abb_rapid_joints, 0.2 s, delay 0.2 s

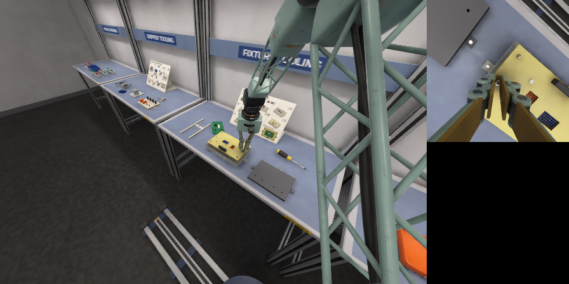R joints -28 40 106 0 35 -169, 698 349 953, 0 0 -100, -28 96 0, 9. Torso joints 155. Camera 55 246 1590, 66 32 -68, 43 -90 0
MoveAbsJ [-27.5,39.9,105.6,0.2,34.7,-168.7], vmax, fine, tool0;
g_MoveTo 9.0;
Set_torso [155.0];

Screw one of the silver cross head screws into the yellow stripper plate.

MoveAbsJ [-27.5,40.2,105.7,0.2,34.2,-160.3], vmax, fine, tool0;
g_MoveTo 0.0;
